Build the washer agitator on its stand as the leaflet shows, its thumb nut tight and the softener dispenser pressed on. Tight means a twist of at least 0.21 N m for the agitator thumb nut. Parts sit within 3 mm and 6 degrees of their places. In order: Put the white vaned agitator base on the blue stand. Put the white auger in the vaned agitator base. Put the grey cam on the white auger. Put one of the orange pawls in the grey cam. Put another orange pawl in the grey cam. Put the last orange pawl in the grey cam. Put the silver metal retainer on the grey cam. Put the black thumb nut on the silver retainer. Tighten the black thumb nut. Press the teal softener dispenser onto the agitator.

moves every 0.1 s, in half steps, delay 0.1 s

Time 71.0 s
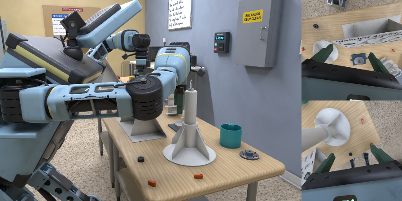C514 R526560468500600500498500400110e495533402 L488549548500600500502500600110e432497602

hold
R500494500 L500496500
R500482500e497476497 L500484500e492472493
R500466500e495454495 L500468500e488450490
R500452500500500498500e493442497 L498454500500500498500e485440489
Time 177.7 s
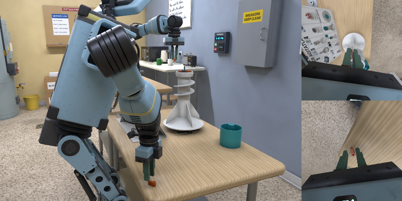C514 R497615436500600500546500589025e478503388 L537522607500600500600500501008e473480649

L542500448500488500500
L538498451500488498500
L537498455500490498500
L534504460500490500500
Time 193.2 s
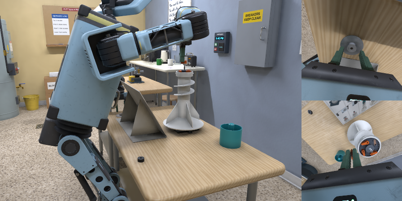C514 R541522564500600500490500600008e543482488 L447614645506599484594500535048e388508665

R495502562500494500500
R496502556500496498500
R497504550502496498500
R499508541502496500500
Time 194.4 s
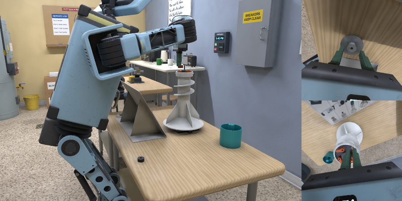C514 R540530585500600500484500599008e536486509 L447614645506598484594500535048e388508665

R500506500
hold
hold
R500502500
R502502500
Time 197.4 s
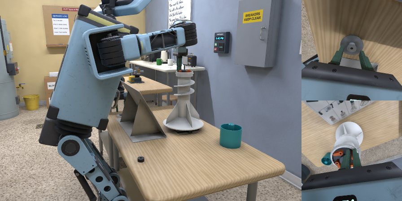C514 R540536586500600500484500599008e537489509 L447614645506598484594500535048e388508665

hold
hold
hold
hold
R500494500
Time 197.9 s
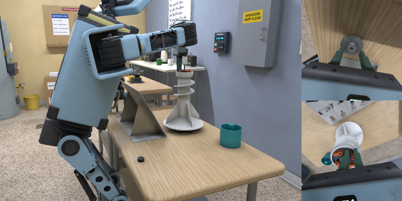C514 R540536586500600500484500599014e537489509 L447614645506598484594500535048e388508665

R498488500
R498480500
R498472500500500500507
R500462500
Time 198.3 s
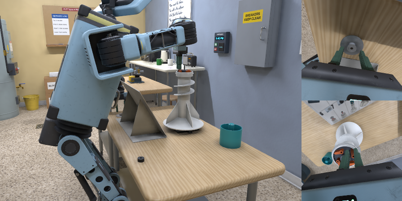C514 R540533586500600500484500599014e536488509 L447614645506598484594500535048e388508665

R500456500500500500514
R500460502
R500468502
R500476500
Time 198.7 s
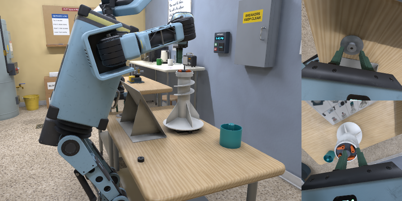C514 R540525586500600500484500599028e535484510 L447614645506598484594500535048e388508665

R500484500
hold
R500500500500500500505
hold
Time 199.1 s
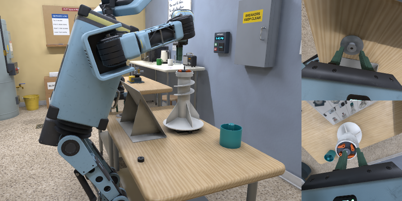C514 R540522586500600500484500599029e534482511 L447614645506598484594500535048e388508665

R502500500500500500497
hold
hold
hold
R499500494500498500500
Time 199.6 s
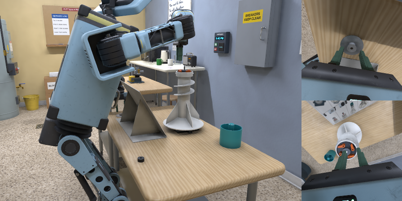C514 R540522586500600500484500599030e534482511 L447614645506598484594500535048e388508665

R501502487500494500500
R503502477500488500500
R503504467500484500504
R502504454500478500500
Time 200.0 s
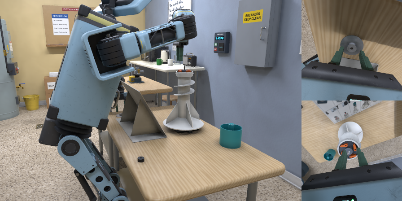C514 R540522582500600500478500597030e536482508 L447614645506598484594500535048e388508665

R504506446500472502500
R508506435500468502500
R510506426500464500500
R507506423500462500500
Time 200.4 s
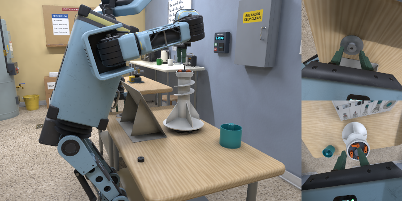C514 R542523570500600500457500590034e541484496 L447614645506598484594500535048e388508665

R506508423498462500504
R506508423498464500500
R506508425498464500500
R508510425500462500500
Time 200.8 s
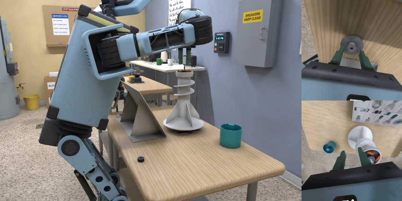C514 R543525553500600500433500575038e546486479 L447614645506598484594500535048e388508665

R508512425500462502500e504512425
R504514427498462502500
R501514432498464500500
R502514436500464500500
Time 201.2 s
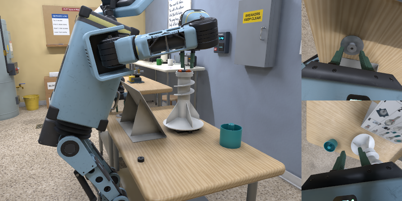C514 R544528537500600500415500552038e547490463 L447614645506599484594500535048e387509665

R502524436500462500505
R501530440500462500500
R498534445498462500500
R495532452498462500497
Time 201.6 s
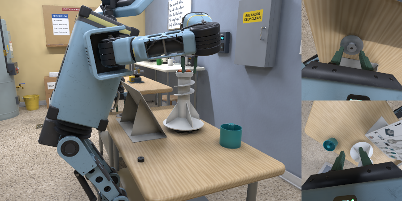C514 R544533523500600500404500526043e545495449 L447614645506598484594500535048e387508665

R493530459500462500500
R492532463500464500500
R490536465500464500500
R489538468500462500500e484516465
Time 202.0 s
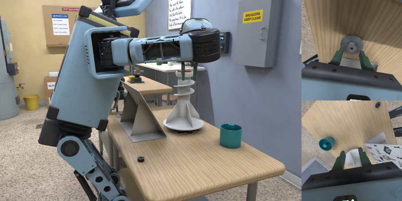C514 R543540514500600500400500498040e542500439 L447614645506598484594500535048e387508665

R489540470500462500500
R490542472498462500504
R488546474498464500500
R487546476500462500500
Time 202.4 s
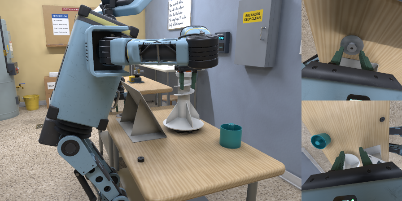C514 R540549508500600499405500470044e539504432 L447615645506598484594500535048e388508665

R487550476500462502500
R485550477500462500500
R485550477500462500500
R483550479500464500503
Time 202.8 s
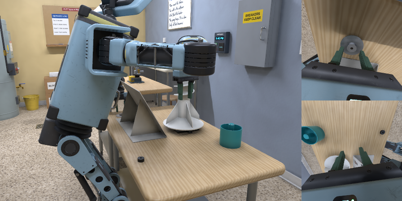C514 R537560503500600500417500444044e536509427 L447614645506598484594500535048e388508665

R484552481500464500500
R485552481500462500500
R485550481500462500500e486510483
R484550481500462500500
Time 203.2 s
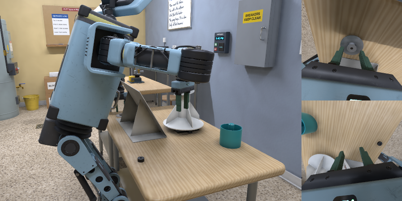C514 R534571498500600500436500423047e532514422 L447614645506598484594500535048e388508665

R482548482500462500500
R479548480500464500500
R479548478500464500503
R477546480500462500500
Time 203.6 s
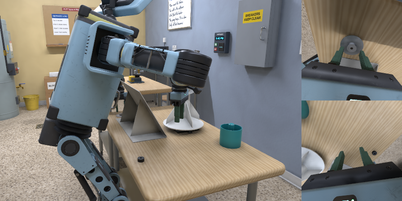C514 R530582494500600500460500408047e529517418 L447614645506598484594500535048e388508665

R476546483500462500496
R470548484500464500500
R463552482500464500500
R453556480500466500500
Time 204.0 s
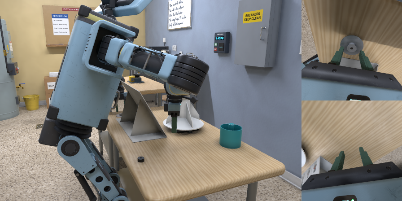C514 R523594490500600500491500400045e525521415 L447614645506598484594500535048e388508665

R446558479500470500500
R443554482500474500500
R445548483500476500500e491520498
R448542485500478500500
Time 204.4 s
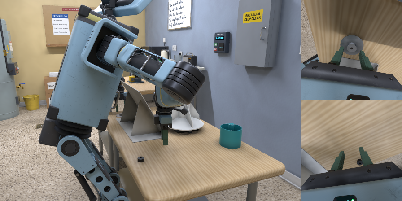C514 R512605486500600500510500401045e522525414 L447614645506598484594500535048e388508665

R452536488500480500500
R453530490500482502500
R457526493500484502500
R466524493500486500500
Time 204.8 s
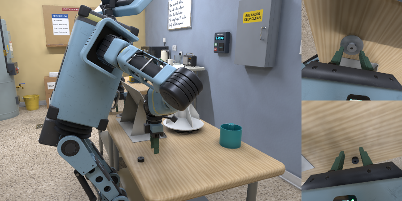C514 R502612484500600500525500403045e521530414 L447614645506598484594500535048e388508665

R472522494500488500500
R476518495500490500500
R481512496500492500500
R487510497
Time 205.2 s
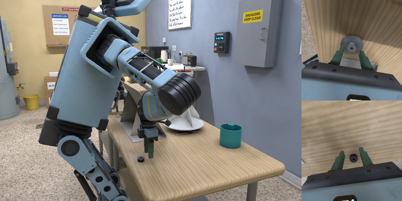C514 R496616482500600500533500406045e520534414 L447614645506598484594500535048e388508665

R493506497500498500500
hold
hold
R500500500
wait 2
L500502500
L500504500500500500503
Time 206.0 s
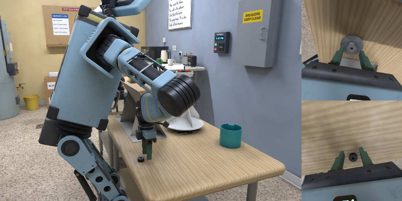C514 R494618482500600500535500406045e519535415 L447614645506598484594500535048e388508665

L500508498
L500512498500500500494
L500514500
L498516500
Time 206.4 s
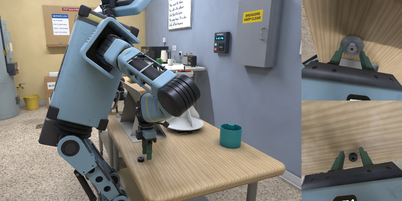C514 R494618482500600500534500406045e519535415 L447616645506598484594500535045e389508665

L498514498
L498512498500500500497
L500510500
L500508500
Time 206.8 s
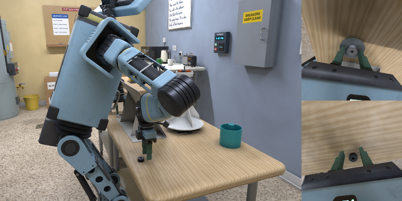C514 R494618482500600500534500406045e519535415 L446619645506598484594500535042e391509666

L500506500
hold
hold
L500500500500500500460
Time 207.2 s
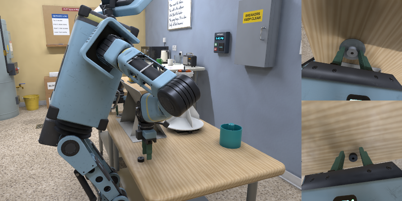C514 R494618482500600500534500406045e519535415 L446620645506598484594500535042e392510667

L500500500500500500460
L500500500500500500465
hold
hold
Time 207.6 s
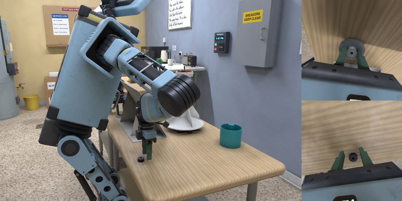C514 R494618482500600500534500406045e519535415 L446620645506598484594500535031e392510667

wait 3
L499494504
L499484506
L498470509
L497456515
L502444526
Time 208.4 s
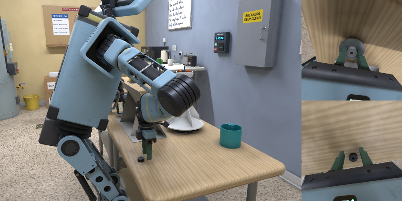C514 R494618482500600500534500406045e519535415 L446617646506598484594500535031e389508666

L511438532
L526436541
L539434549
L549432546
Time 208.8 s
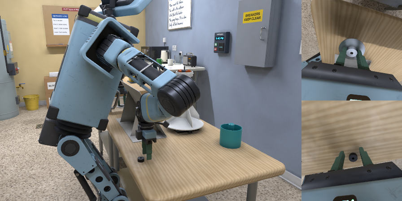C514 R494618482500600500534500406045e519535415 L448604653506598484594500535031e382506662

L553432537
L555428525
L556426514
L556424502
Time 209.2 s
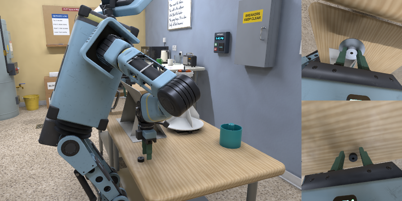C514 R494618482500600500534500406045e519535415 L459589661506598484594500535031e385506664

L556424492
L554426484
L554428478
L556426473
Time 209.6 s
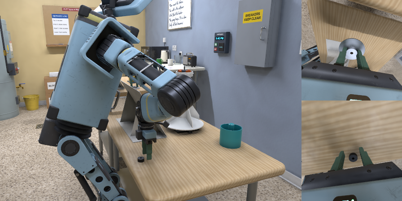C514 R494618482500600500534500406045e519535415 L471572660506599484594500535031e392506667

L554426474
L554426476
L556428475
L556428475
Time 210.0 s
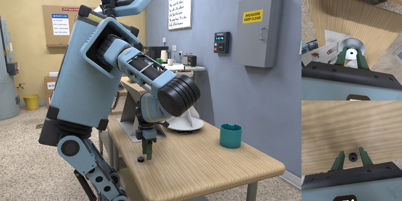C514 R494618482500600500534500406045e519535415 L483556655506599484594500535031e403505670

L554430476e563478509
L554430474
L555430469
L556436465
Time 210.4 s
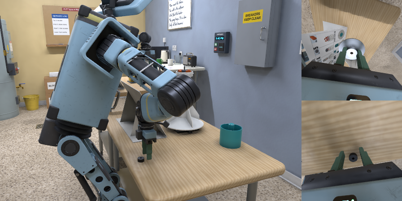C514 R494618482500600500534500406045e519535415 L495540649506599484594500535031e417501672

L559440460
L561450452e576470489
L563454443
L560462436
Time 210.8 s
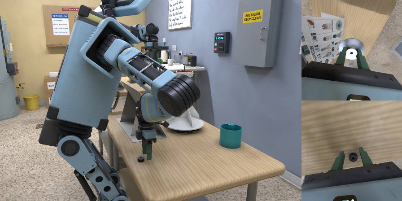C514 R494618482500600500535500406045e519535415 L508528640506598484594500535031e433495670

L556468430
L555480426
L553488425e571478468
L549496426
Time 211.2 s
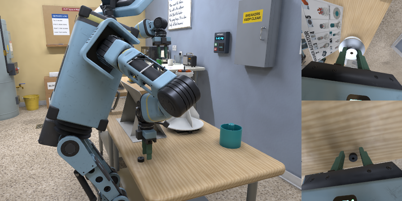C514 R494618482500600500534500406045e519535414 L520521625506599484594500535031e450490665

L545500427
L544504429
L542500431e553486464
Re504498501 L538502438
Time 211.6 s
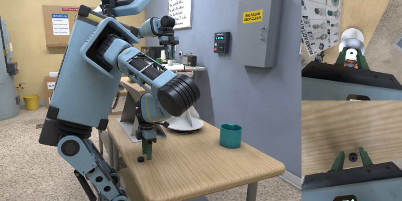C514 R494618482500600500535500406045e519535415 L530521609506599484594500535031e464487658

L535502443
L531496446
L530506448
L528502451
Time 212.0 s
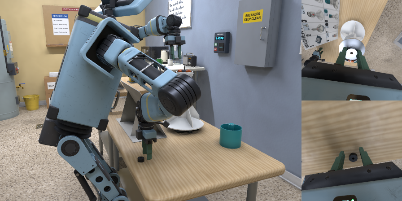C514 R494618482500600500534500406045e520534415 L538521597506599484594500535031e474485650

L523502454
L522502458
L520500463
L518502469
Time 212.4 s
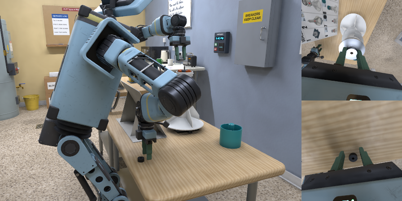C514 R494618482500600500534500406045e520534415 L544521586506599484594500535031e483484641

L515506474
L510512481
L508514488
L505516493
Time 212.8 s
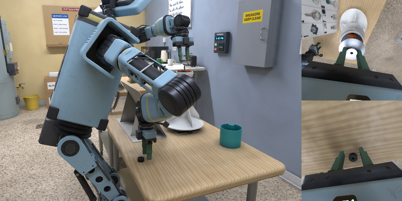C514 R494618482500600500534500406045e520534415 L547523581506599484594500535031e485485638

L501514496
L498510498
L498506500
L500504502
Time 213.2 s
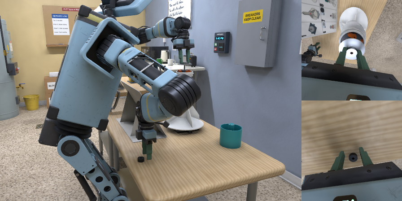C514 R494618482500600500534500406045e520534415 L547526580506598484594500535031e486486638

hold
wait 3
L500500498
L500502498e500494498
L502504498
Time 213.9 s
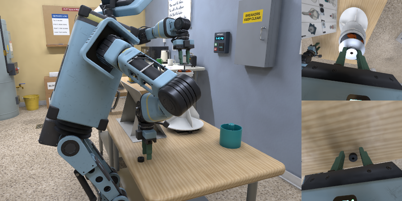C514 R494618482500600500534500406045e520534415 L547526580506598484594500535031e486487638

L502504500
L500510500
L500506500
L500506500
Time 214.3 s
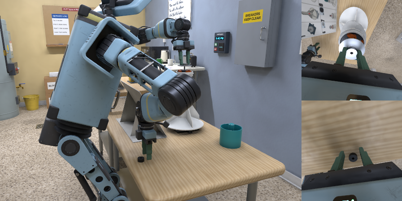C514 R494618482500600500535500406045e520534415 L547528580506598484594500535031e486486638

hold
L500502500
hold
hold
L500502500
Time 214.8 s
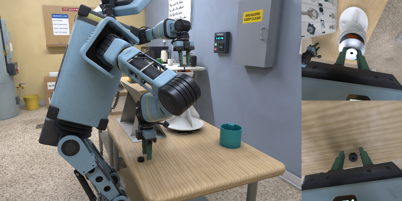C514 R494618482500600500534500406045e520534415 L547529580506598484594500535031e486487638

hold
L498506500
L498508500
L500510500
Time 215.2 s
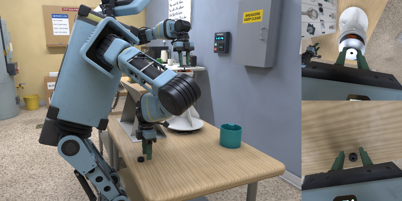C514 R494618482500600500534500406045e520534415 L547529580506598484594500535031e486487638

L502510500
L500510500
L500508500
L500508500
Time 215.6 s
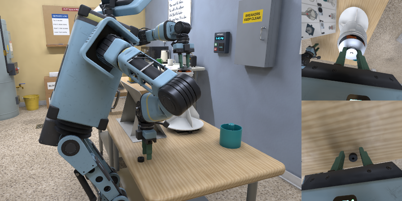C514 R494618482500600500534500406045e520534415 L547532580506598484594500535031e486489638

L500506500
L500504500
L500504500
hold
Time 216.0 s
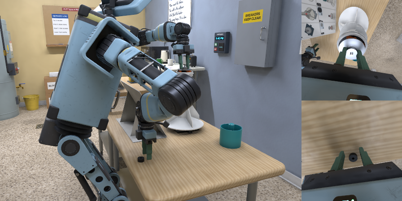C514 R494618482500600500534500406045e520534415 L547533580506598484594500535031e486489638

hold
hold
L500500500
hold
L500502500
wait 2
L500502500500500500515
L500500500500500500513
hold
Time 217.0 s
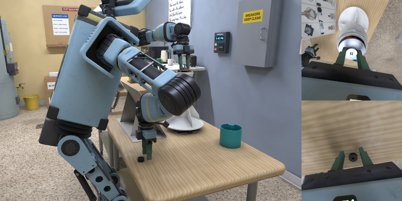C514 R494618482500600500534500406045e520534415 L547533580506598484594500535039e486490639

hold
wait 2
L500492500
L500484500500500500503
L500470502
